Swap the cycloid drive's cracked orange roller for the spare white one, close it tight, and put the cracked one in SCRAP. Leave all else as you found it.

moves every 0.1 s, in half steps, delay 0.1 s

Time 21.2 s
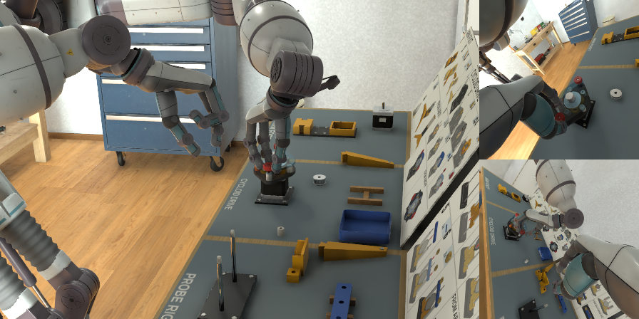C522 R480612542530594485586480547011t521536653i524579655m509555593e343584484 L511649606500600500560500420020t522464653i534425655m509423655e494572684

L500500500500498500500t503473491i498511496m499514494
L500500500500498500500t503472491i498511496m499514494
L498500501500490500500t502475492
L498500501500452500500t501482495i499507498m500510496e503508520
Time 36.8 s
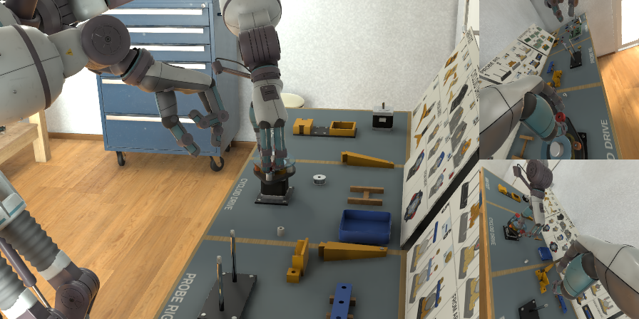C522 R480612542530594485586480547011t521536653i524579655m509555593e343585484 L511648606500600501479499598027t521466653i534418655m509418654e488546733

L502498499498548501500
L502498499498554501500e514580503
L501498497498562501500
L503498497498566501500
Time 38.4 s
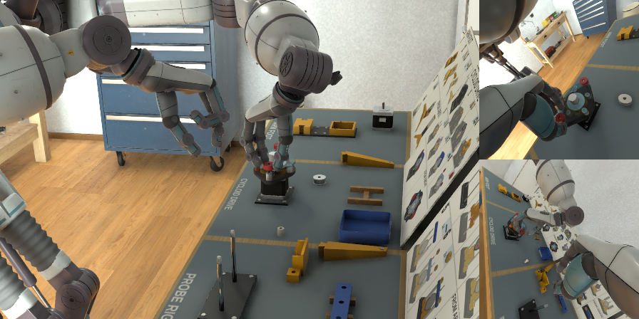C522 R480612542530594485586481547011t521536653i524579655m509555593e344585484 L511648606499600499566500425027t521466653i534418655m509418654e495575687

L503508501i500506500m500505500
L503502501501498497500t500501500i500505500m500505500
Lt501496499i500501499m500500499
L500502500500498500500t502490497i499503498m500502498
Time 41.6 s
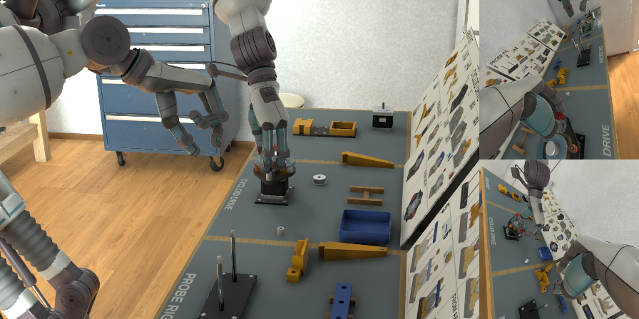C522 R480612542530594485586480547011t521536653i524579655m509555593e344585484 L511648605500600500460500592015t521460653i534425654m509423654e477516709

L501502504500462500500
L501502502499460498500e524548534
L500502500501460497500t501488497i498509497
L502502499502452499500
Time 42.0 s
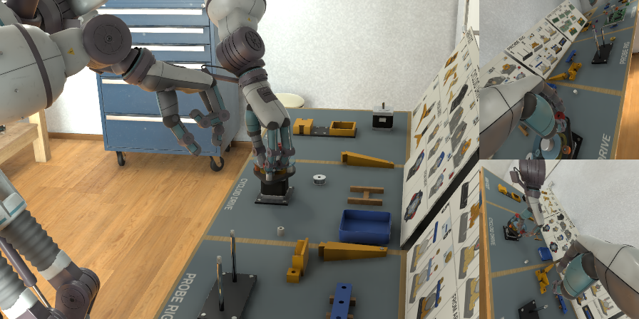C522 R480612542530594485586480547011t521536653i524579655m509555593e343584484 L511648605500600500436500577015t522459653i534424654m509423654e483525718

L503502501502430499500e511518472
L501502504502410499500e507506440
L501502502502398499500e503498413
L501502502502392499500e500502395
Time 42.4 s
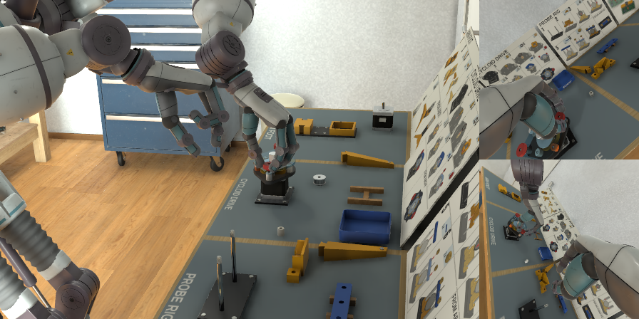C522 R480612542530594485586481547011t521536653i524579655m509555593e343585484 L511648605499600499408500540016t522460653i534425654m509424654e485529713

L501502502504392499500e508528405
L501502502504394499500e528578433
L501502504504392500500
L502502506503390501500
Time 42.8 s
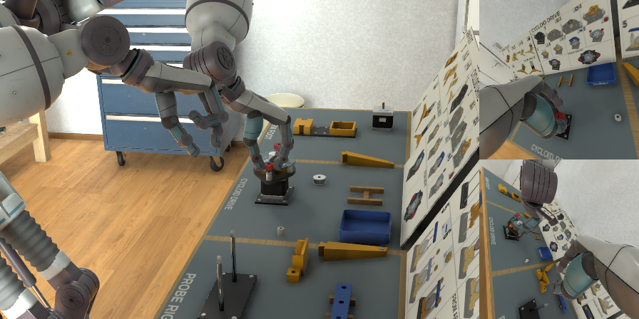C522 R480612542530594485586480547011t521536653i524579655m509555593e344585484 L511648605500600498412499452016t522461653i534425654m509424654e488537695

L499502503504390500500t500484496m500505498
L499502503505396502500e497532437
L499502503503434503500
L497502503503476501500
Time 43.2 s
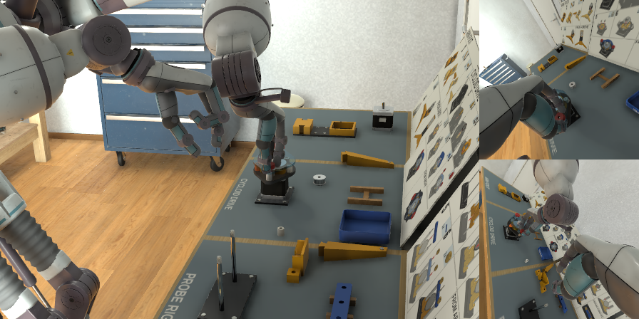C522 R480612542529594485586481547011t521536653i524579655m509555593e344584484 L511648605501600499464499407016t521462653i534427654m509425654e489547682

hold
hold
Lt500487496i499505498m500504498
Lt500495499i500502500m500501500
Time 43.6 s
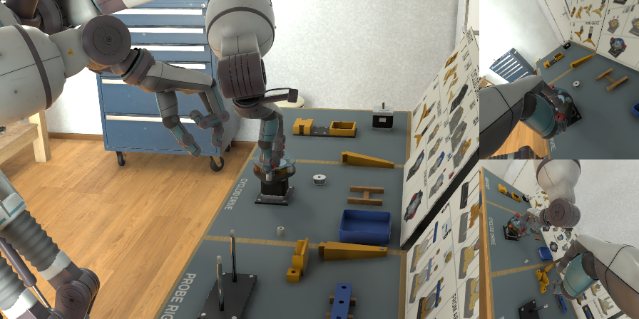C522 R480612542530594485586480547011t521536653i524579655m509555593e343584484 L511648605501600500475500403016t521462654i534427654m509425654e489548679

L497498503501502502500t500501500i500499500m500499500
L499496503501512502500
L499496503500550500500m500499500e496474519
L499498503498588501500t499500500i500499500m500499500
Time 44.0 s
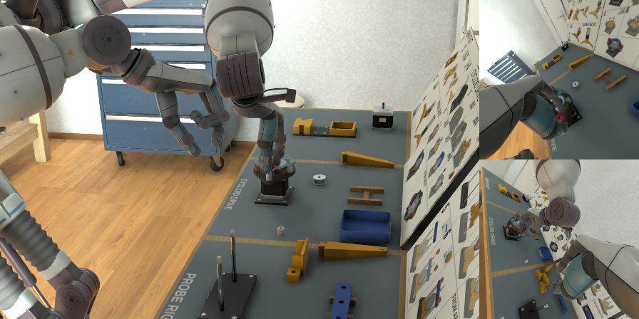C522 R480612542530594485586480547011t521536653i524579655m509555593e343584484 L511648605500600500472500404019t522465654i534425654m509424654e489548680

L496498501498608501500t499502500i500497500m500497500e511488577
L496498501498612501500t499503499i500496500m500496500e521518604
L499500503498612501500e519526617
L503500501498612501500
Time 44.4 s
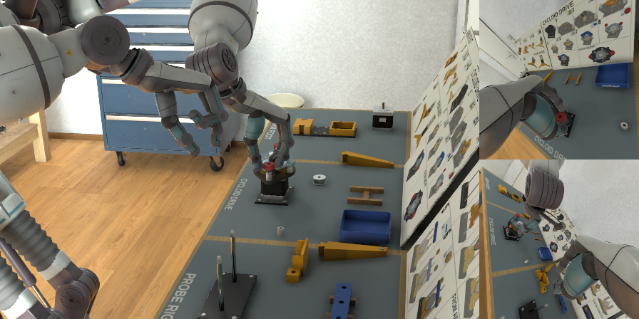C522 R480612542530594485586480547011t521536653i524579655m509555593e343584484 L510648606500600501410500456026t521467653i534421654m509420654e491545694

L500498500496612501500m500499500e499502620
L496496500496612500500t500499500i500499500m500499500e492498619
L496496500496606500500t500498500i500498500
L498496501496598501500e489506588
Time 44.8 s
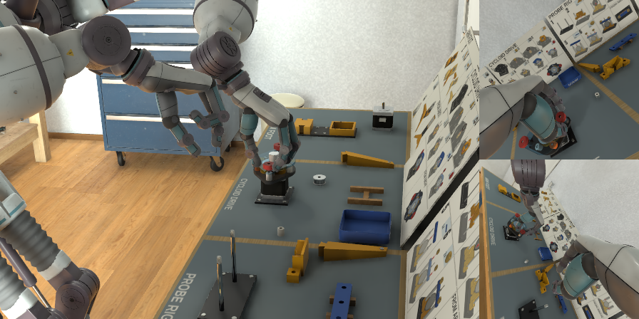C522 R480612542530594485586480547011t521536653i524579655m509555593e343585484 L511648605500600502407500536027t521468653i534420654m509419654e491546718

L503500501496582501500
L503498501496566501500e489492545
L500498500496556501500
L499496498496554501500
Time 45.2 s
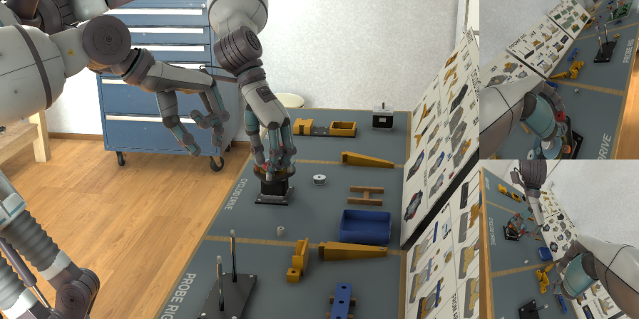C522 R480612542530594485586480547011t521536653i524579655m509555593e343585484 L511648606500600502441499580027t521466653i534419654m509419654e489546731

L502496499496552501500
L504498500498548501500
L504498499498546501500e511558528
L503498497498546501500e519598538
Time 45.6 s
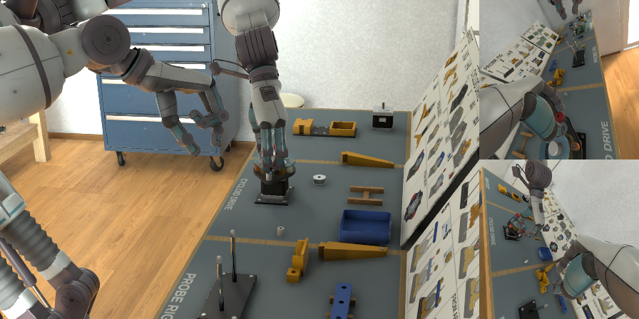C522 R480612542530594485586480547011t521536653i524579655m509555593e343585484 L510648606500600501470499595027t521466653i534419654m509419654e488545733

L504500500498546501500e516608530
L503498501498550501500e514612518
L500498500498558501500
L502498499498564501500
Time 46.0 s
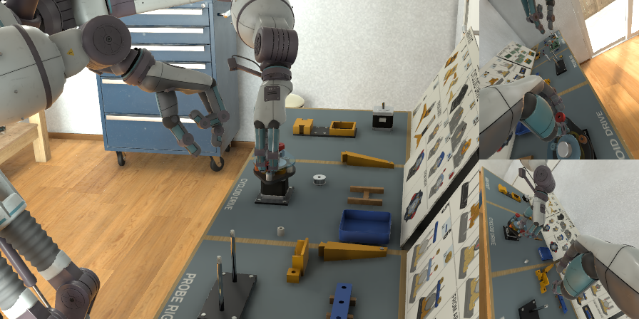C522 R480612542530594485586480547011t521536653i524579655m509555593e343585484 L511648606500600501510499599027t521466653i534419654m509419654e492567738

L501500497500570500500
L503500497500580500500e515550439
L503500497500590500500
L504500499502600499500e514524398
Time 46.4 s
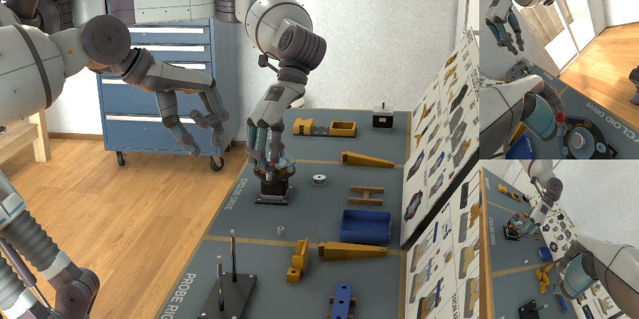C522 R480612542530594485586481547011t521536653i524579655m509555593e343585484 L511648606500600499562500579027t521466653i534419654m509419654e494581731

L501500497502608499500e512508382
L500500496504610500500e507488373
L500502496504610499500e502478377
L501496497504610499500
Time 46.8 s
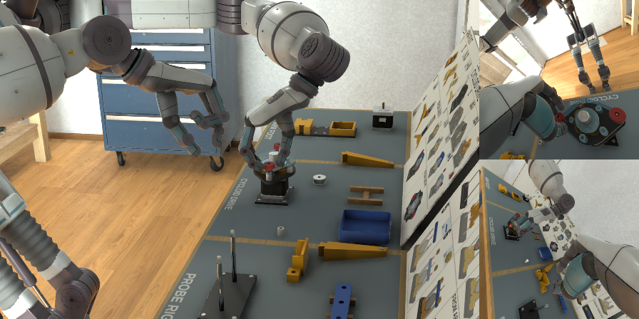C522 R480612542529594485586481547011t521536653i524579655m509555593e344585484 L511648606500600498599501510027t521466653i534419654m509419654e497585709

L500500500504610499500e492466400
L502498499503610497500e488440414
L501496497502608495500t500499500i500499500e487438434
L499502498503574497500t500496500i500502500m500504500e490454457
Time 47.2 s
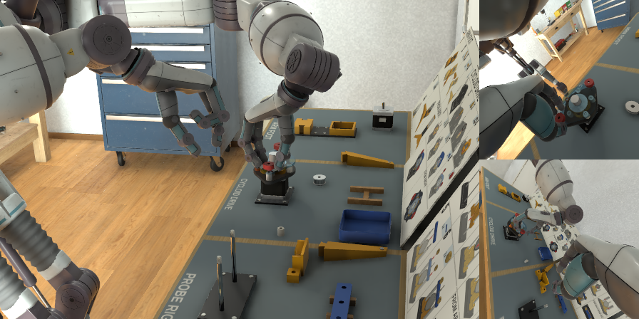C522 R480612542530594485586481547011t521536653i524579655m509555593e344585484 L511648606499600498575500434027t521466653i534419654m509419654e495577689

L500504500t500495500
L503504501t500501500i500503500m500504500
Li500503501m500504500
L501502502502498499500i500503501
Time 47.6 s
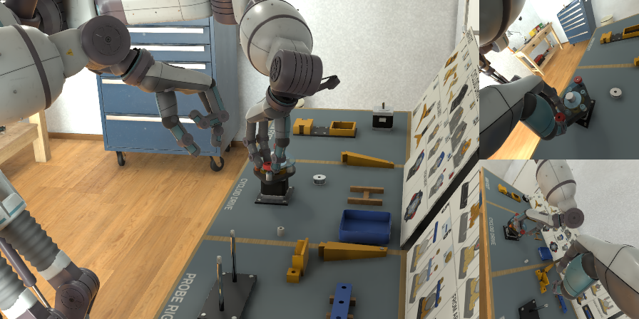C522 R480612542530594485586480547011t521536653i524579655m509555593e343584484 L511649606499600499559500419022t521465653i534421654m509423654e494572684

L500498500502494499500i500504500m500499500
L501500497499460498500t501495499i500501499m500501499
L502500499499418498500t501491499i499501499m500503499e508522538
L503502503500396500500t501490498i499502499m500505499e510518558
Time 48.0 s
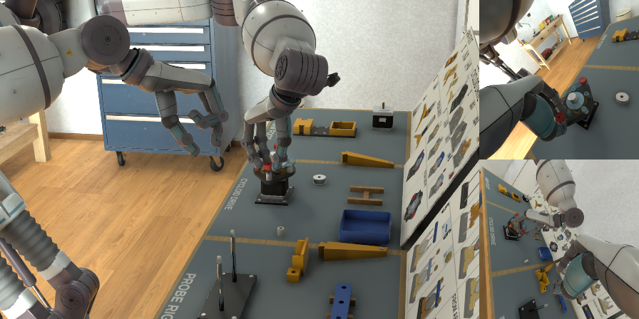C522 R480612542530594485586480547011t521536653i524579655m509555593e343584484 L511649605501600500575499433019t521464653i534424654m509424654e494573685

L501500502499390503500t501491498i499504499e511514577
L501500502497388503500t502490498m499506498e508510600
L501500504496390501500t502489497i499505498m499507497
L501498504498390501500t502487496i499505498m499508497e500494616
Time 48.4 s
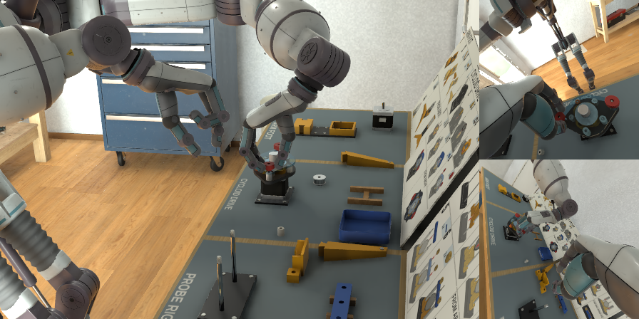C522 R480612542530594485586480547011t521536653i524579655m509555593e343585484 L511649605501600501600499509017t521462653i533424654m509424654e496576700

L501500502496390501500t502486496i499506498
L501498502496392500500e487474616
L499498503496396500500e482450599
L499498503496408500500
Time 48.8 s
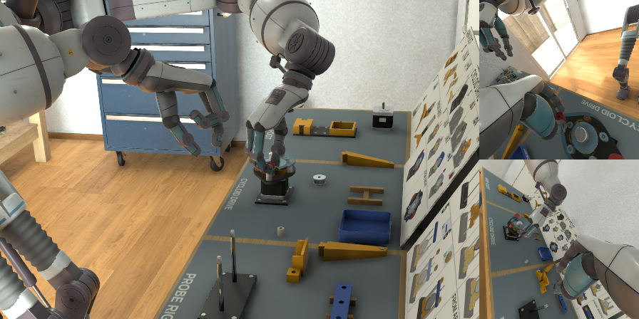C522 R480612542530594485586480547011t521536653i524579655m509555593e343584484 L511649605501600502562498578016t522461652i533424654m508425654e495572723

L499498503496422500500e481434550
Re500502500 L498500501496432500500e480420527
L498500501496442500500
L498500501498460501500e483424489
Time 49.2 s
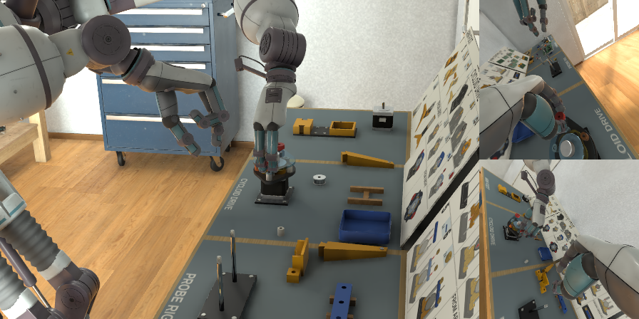C522 R480612542530594485586480547011t521536653i524579655m509555593e343585484 L511649605500600501510499600016t522461652i533424654m508425654e491557733

L498500501500474500500t500487496
L498500501499480498500
L498500501499482498500
L498500501500484500500
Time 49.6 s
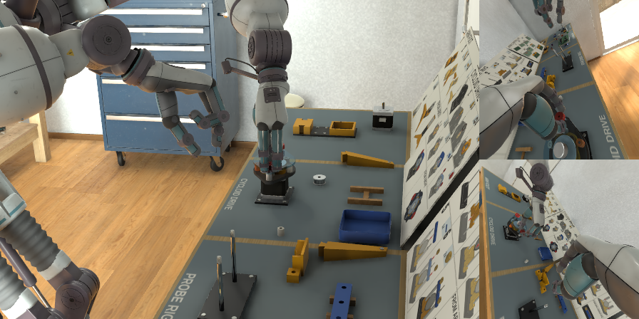C522 R480612542530594485586480547011t521536653i524579655m509555593e344585484 L511649605500600500489500599016t521461652i533425654m508425654e488543730

L498500501500484500500
L498500501500482500500
L498500501500482500500
L497502499502482499500e471426436
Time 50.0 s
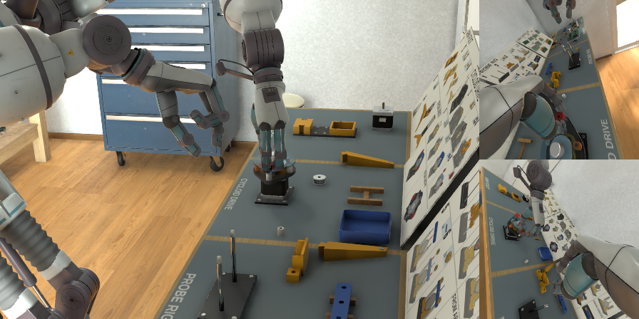C522 R480612542530594485586480547011t521536653i524579655m509555593e344585484 L511649605500600500476500597016t520461652i533425654m508425654e485532724

L498502501502482499500
L501500502502482499500e464432430
L499502503500482500500e476458454
L494502502501476502500e511518522
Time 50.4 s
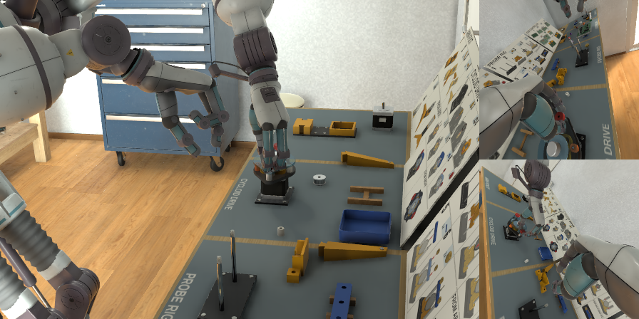C522 R480613542530594485586480547011t521536653i524579655m509555593e344585484 L511648605500600500463500593016t520461652i533425654m508425654e479518711

L496502501502468499500e536566570
L500502504500462500500t503488497m500510496
L499500503500460500500
L497500499502462499500
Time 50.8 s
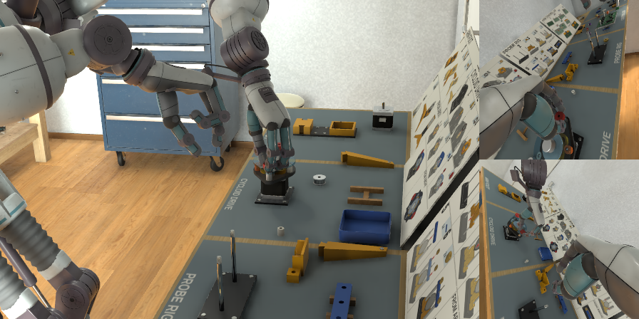C522 R480612542530594485586481547011t521536653i524579655m509555593e343585484 L511648606499600500442500581016t521460652i533423654m508424654e483526719

L497500499501454497500
L498500501502430499500e510516470
L501502502500410500500e507506435
L500502500502398499500e503498409
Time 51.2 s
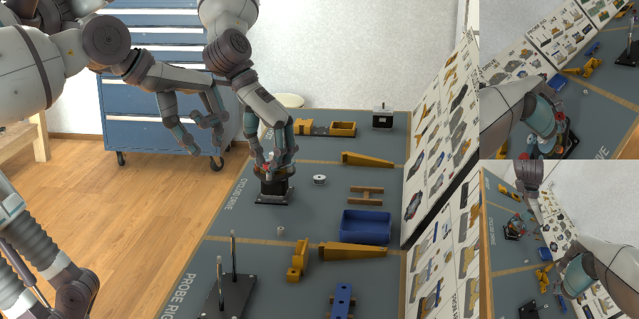C522 R480612542530594485586481547011t521536653i524579655m509555593e343585484 L511648605499600499412499548016t521461652i533424654m509425654e485531718

L500500500504392499500e501502392
L500502500504392499500e508528398
L500502500504394499500e522566423
L501500502504392500500
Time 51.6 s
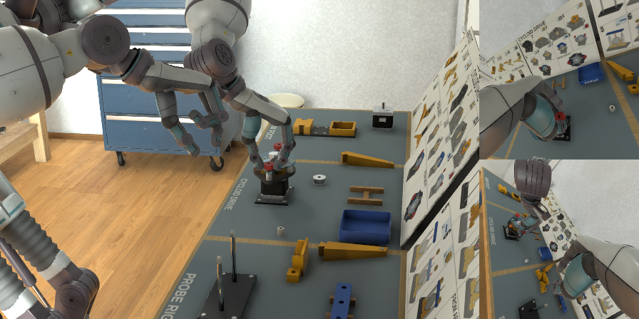C522 R480612542530594485586480547011t521536653i524579655m509555593e344585484 L511648605500600498404499471016t522461653i533425654m509425654e487533699

L501502502504390500500
L500502500504390500500t500486496i500504499m500506497e501542425
L498500501504394500500e495528431
L500500500504432500500
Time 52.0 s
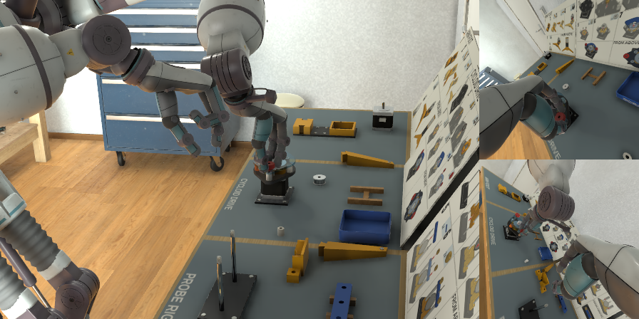C522 R480612542530594485586481547011t521536653i524579655m509555593e344585484 L511648605501600498455499411016t521462653i534425654m509426654e489546685

L501502502503474501500e497504480
hold
hold
Lt501489497i499503499m500506497
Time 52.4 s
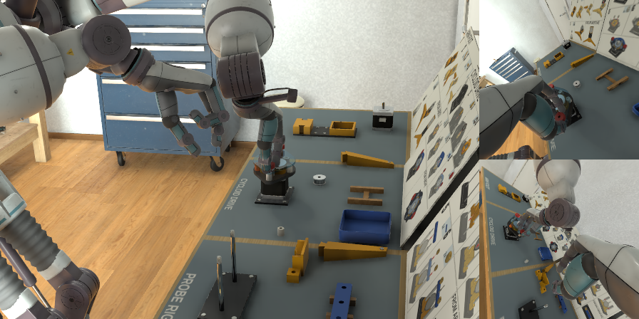C522 R480612542530594485586480547011t521536653i524579655m509555593e344585484 L511648605501600499475500403016t520462653i534425654m509426654e489547679

L501500502501502502500t500496499i500501500m500502499
L501498502t500501500i500499500m500499500
L501494502500510500500
L501494502500548500500i500499500m500499500
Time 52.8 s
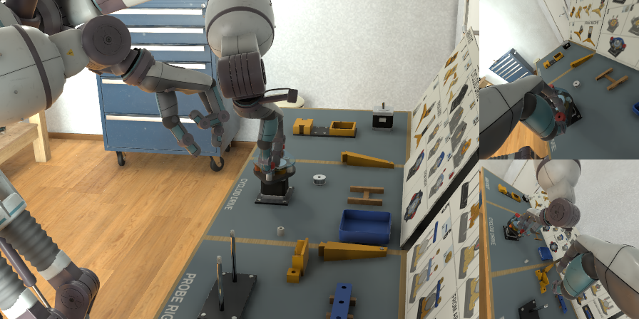C522 R480612542530594485586480547011t521536653i524579655m509555593e343585484 L511648605500600500473500404019t520464653i534425654m509424654e489547679

L499498503500588500500t500500499i500499500m500499500e498464544
L497498503500608500500t500502500i500497500m500497500e509486574
L496498501498610501500e521518605
L501500502498610501500e521526621
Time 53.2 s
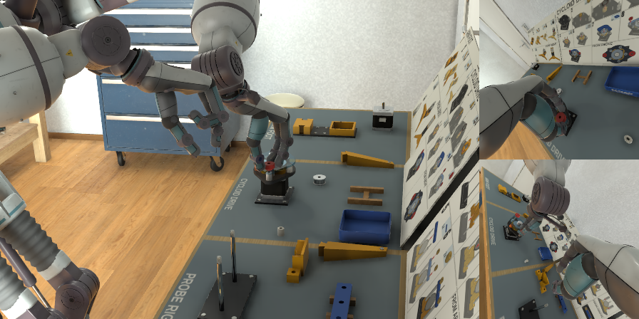C522 R480612542530594485586480547011t521536653i524579655m509555593e344585484 L511647605500600501421500439023t521466653i534422654m509422654e489543688

L501502502497612499500t500499500
L499498498496612500500i500499500m500499500e499496618
L496498500496610501500i500498500m500498500
L496496501496602501500m500498500e490504609
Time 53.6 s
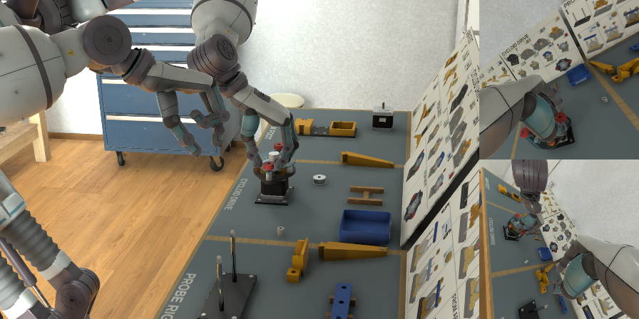C522 R480612542530594485586480547011t521536653i524579655m509555593e343585484 L511648605500600502402499517024t521465653i534421654m509421654e491546712

L499500503496596501500m500498500e488502586
L503498501496582500500t500501501i500499501
L502498499494564502500
L500500500497554503500e492488523
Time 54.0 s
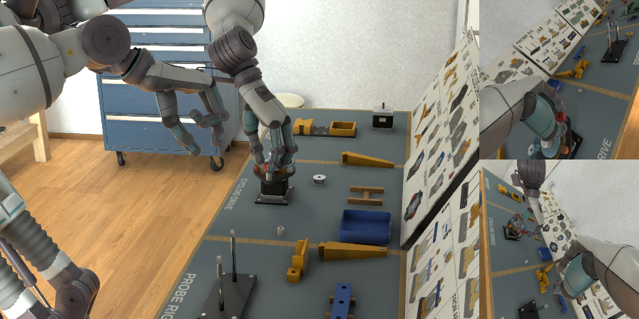C522 R480612542530594485586480547011t521536653i524579655m509555593e343585484 L511648606501600501433499574027t521466653i534419654m509419654e489545729

L500500500499552503500t501500500
L502498499498550501500
L502498499496548501500
L504498499498546501500e511554524
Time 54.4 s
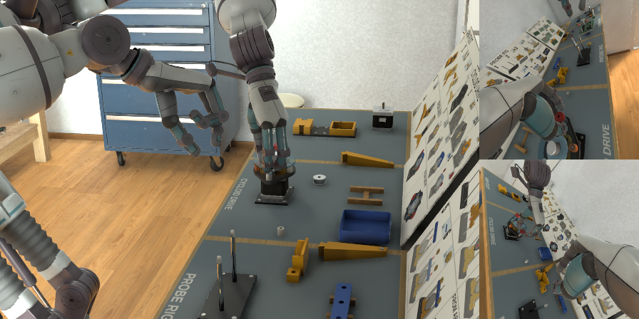C522 R480612542530594485586480547011t521536653i524579655m509555593e344585484 L510648606501600501466499594027t521466653i534419655m509418654e488543732

L504500500498544501500
L503502501499544503500
L502500499499548503500e514574508
L499498498499558503500
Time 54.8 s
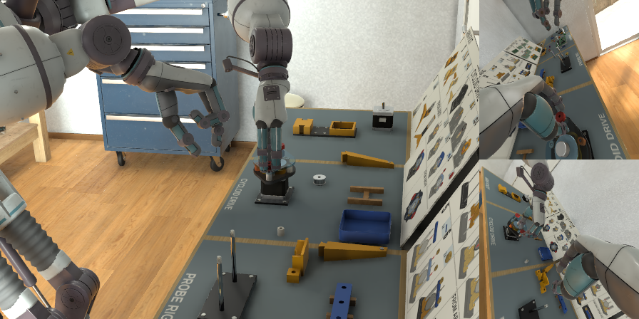C522 R480612542530594485586480547011t521536653i524579655m509555593e343585484 L511648606501600500495500600027t521466653i534419655m509418654e490556737

L499498498500564500500
L502502499500570500500e516568464
L501502497501582502500
L501502497503594501500e517548416
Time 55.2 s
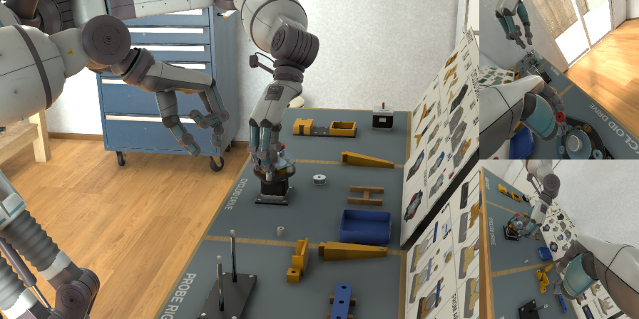C522 R480612542530594485586481547011t521536653i524579655m509555593e344585484 L511647606501600499548500588027t521466653i534419655m509418654e493572734

L501500497503602501500e515530395
L500500496503608501500e511516380
L499502496504610500500
L499500496504610499500e500494378
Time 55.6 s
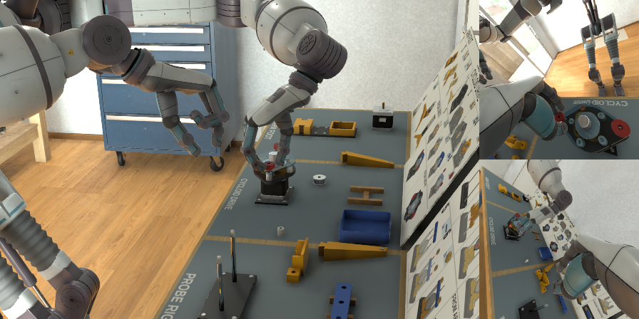C522 R480612542529594485586481547011t521536653i524579655m509555593e344585484 L511648606500600498596501528027t522466653i534419655m509418654e497581714

L499500498506610498500
L499498498505610496500e490480403
L499500498505610496500e487452417
L502498499505604496500t500498500i500502500e487440432
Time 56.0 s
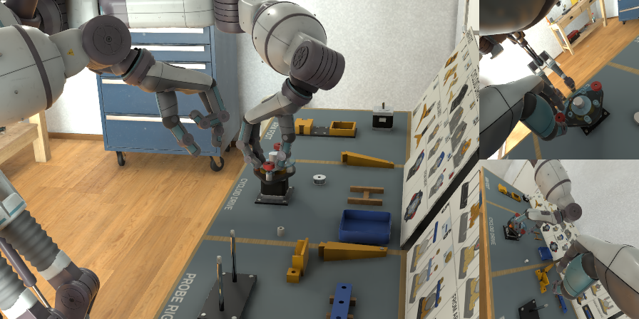C522 R480612542530594485586481547011t521536653i524579655m509555593e344585484 L511648606499600498586500449027t522466653i534419655m509418654e496580693

L500502500505568496500t500494500i500506500m500504501
L500506500
Lt500499500i500505500m500505500
L503502501502498499500t500497499i500501499m500501499
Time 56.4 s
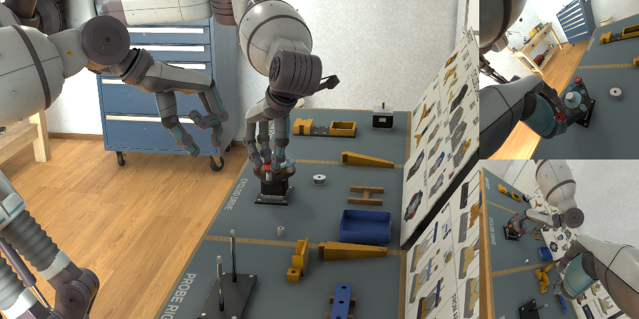C522 R480612542530594485586480547011t521536653i524579655m509555593e343585484 L511648605500600499559500419020t521463654i534424655m509422655e494573684

Lt501491498i499503499m500502499
L500500500500492500500t501485496i499505498m500504498
L498500501500456500500t502483495i499507498m500506497e504506516
L498500501500414500500t502483495m499507497
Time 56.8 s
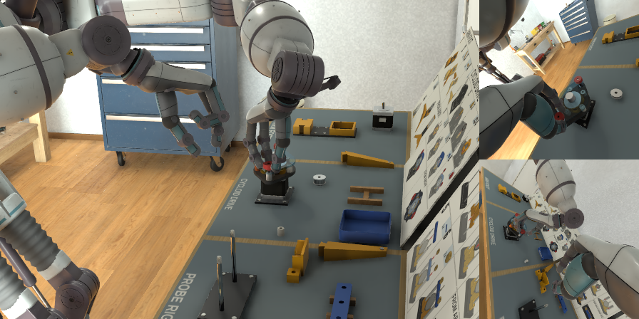C522 R480612542530594485586480547011t521536653i524579655m509555593e343585484 L511649605500600500564500423017t521461653i534426654m509423654e494573684

L499498503500394500500i498507498m499506498e510518560
L499498503498390501500e510512582
L498498501498388501500t502485496e509506595
L498498501498388501500
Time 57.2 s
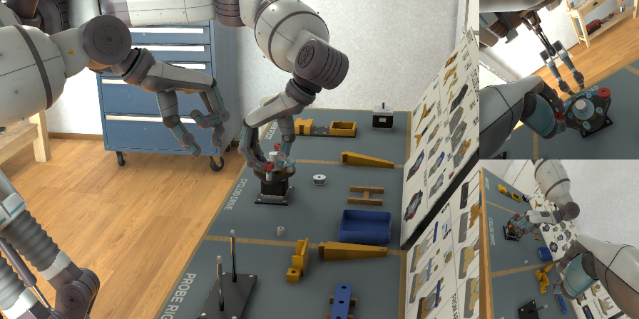C522 R480612542530594485586480547011t521536653i524579655m509555593e344585484 L511649606501600501599499490016t521461653i533425654m508423654e496576695

L500498500496388501500e499498620
L500498500494390502500e493484621
L500498500496392501500e487468610
L500498500496396501500e482454597
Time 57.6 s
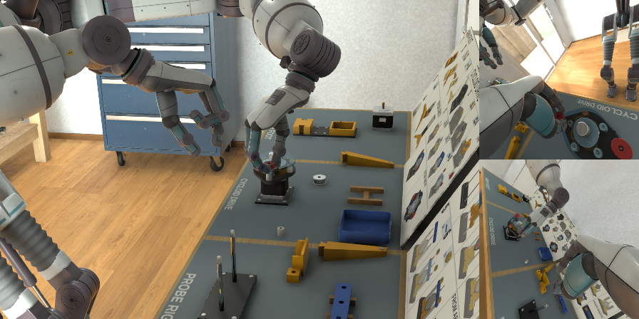C522 R480612542530594485586480547011t521536653i524579655m509555593e343585484 L511649606501600502575498566016t522460653i533425655m508423654e496574718

L500498500496410500500
L500498500496424500500e481436550
Re502500499 L499498498496432500500e481416522
L499500498497442499500t500486496i499509497
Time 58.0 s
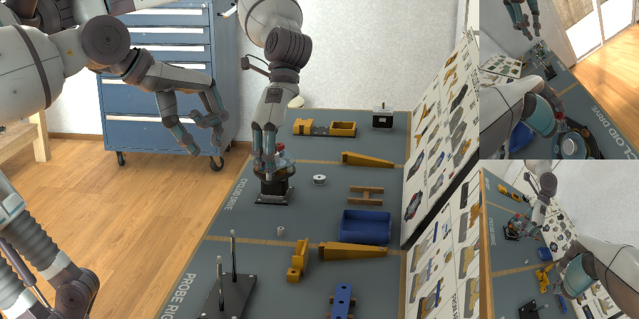C522 R480612542530594485586480547011t521536653i524579655m509555593e343585484 L511649606500600502520499598016t522460653i533425655m508423654e492562733

L500498500497462499500e483424489
L502498499497476499500
L502500499500480500500
L502500499500482500500
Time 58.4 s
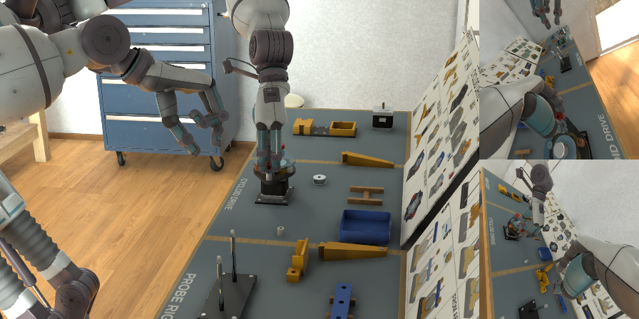C522 R480612542530594485586480547011t521536653i524579655m509555593e343584484 L511649605500600500492500600015t521461653i534426654m508424654e489546731

L500500500499484498500
L500500500499482498500
L502500499502482499500
L502500499502482499500
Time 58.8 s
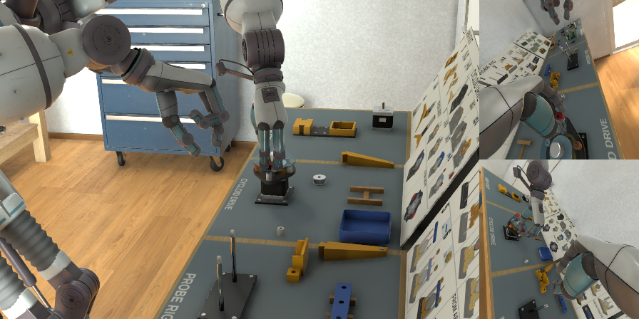C522 R480612542530594485586480547011t521536653i524579655m509555593e343584484 L511649605500600500479500598015t521460653i534426654m508423654e486535726

L502500499500482500500
L503500501500482500500
L503500501502482499500e462428425
L498502501502480499500e478462459
